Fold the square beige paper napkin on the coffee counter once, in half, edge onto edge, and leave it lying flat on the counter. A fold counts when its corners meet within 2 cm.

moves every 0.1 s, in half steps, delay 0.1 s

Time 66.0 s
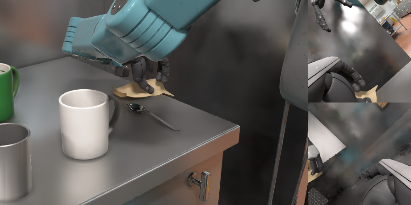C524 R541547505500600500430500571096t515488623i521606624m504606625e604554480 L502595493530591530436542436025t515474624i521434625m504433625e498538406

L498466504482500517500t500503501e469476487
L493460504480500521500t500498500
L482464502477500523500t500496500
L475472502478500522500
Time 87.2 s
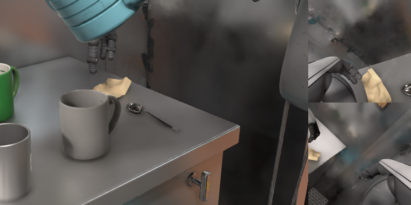C524 R541547505500600500430500571096t515488623i521606624m504606625e604554480 L474577475500600500477500403070t515496624i521411625m504411625e482526383

hold
L499500503
hold
hold
L515508519503502501500t500505500i500496500m500495500e502500513
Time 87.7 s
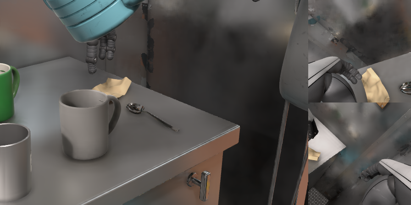C524 R541547505500600500429500571096t515488623i521606624m504606625e604554480 L474577475500600500477500403070t515496624i521411625m504411625e482525383

L528518539504504499500t500509500i500492500m500492500
L538530549500506500500
L538538549494504502500t500504500m500496500
L530544538491502504500
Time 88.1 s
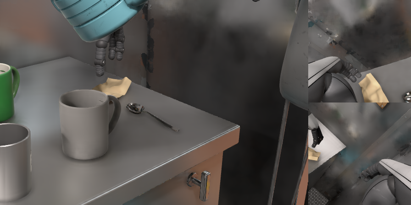C524 R541547505500600500430500571096t515488623i521606624m504606625e604554480 L480582483500600500474500403086t515504624i521403625m504403625e485528392

L518548524492502503500
L509546511498500501500
L506540501506500498500
L502532496511500498500
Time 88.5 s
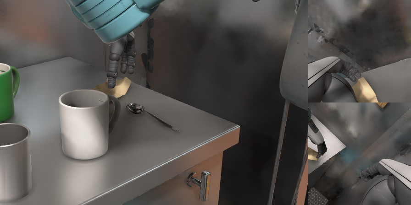C524 R541547505500600500430500571096t515488623i521606624m504606625e604554480 L484591487499600497473496404086t515504624i521403625m504402625e489531397

L502528496509500499500
L501522497504500499500
L502514499502500499500
L500498500
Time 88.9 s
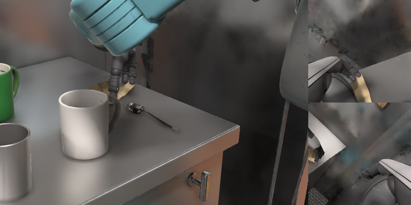C524 R541547505500600500430500571096t515488623i521606624m504606625e604554480 L484597487500600502473502404086t515504624i521403625m504402625e490534395

L500480500
L497462499
L492448496
L480438477500498500500
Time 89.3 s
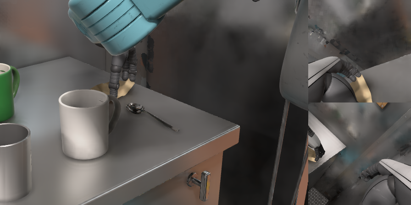C524 R541547505500600500429500571096t515488623i521606624m504606625e604554480 L484591487500600502473502404086t515504624i521403625m504402625e488531394

L471434460500496500500
L464442442500496500500
L464454432499496498500
L471470435
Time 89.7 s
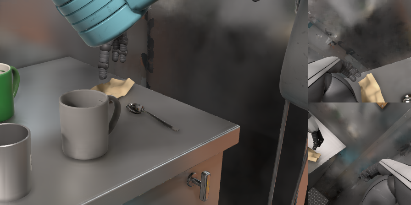C524 R541547505500600500429500571096t515488623i521606624m504606625e604554480 L478579477500600502476502403086t515504624i521403625m504402625e483526382

L482484447
L490494471
L496500491500500500500
L500502500
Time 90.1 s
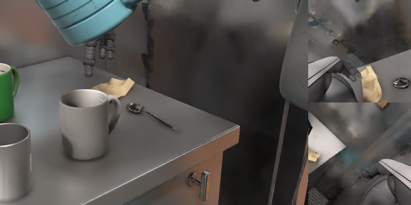C524 R541547505500600500429500571096t515488623i521606624m504606625e604554480 L474575468500600502477502403086t515504624i521403625m504402625e482524375

hold
L502500503
L511506519500508500500
L521514539500516500500
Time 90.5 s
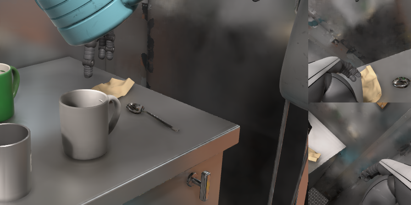C524 R541547505500600500430500571096t515488623i521606624m504606625e604554480 L474576469500600502476502403086t515504624i521403625m504402625e482525377

L533522553498520501500
L540530560497524502500e509510571
L541542557492530503500
L533550550491530504500
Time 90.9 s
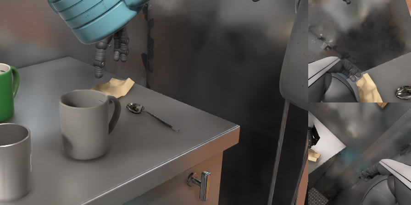C524 R541547505500600500430500571096t515488623i521606624m504606625e604554480 L482581480500600500461500408086t515504624i521403625m504402625e484527392

L521552532493520504500
L508546512
L502536499500498500500
L502528499503494498500
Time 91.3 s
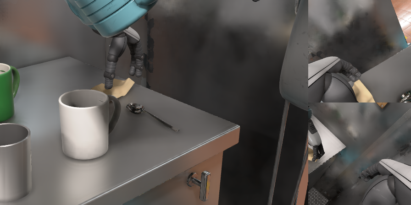C524 R541547505500600500430500571096t515488623i521606624m504606625e604554480 L485591485498600496450495414086t515504624i521403625m504402625e488530400

L502522499506494498500
L503522498506494498500
L501518497
L501514497503498498500
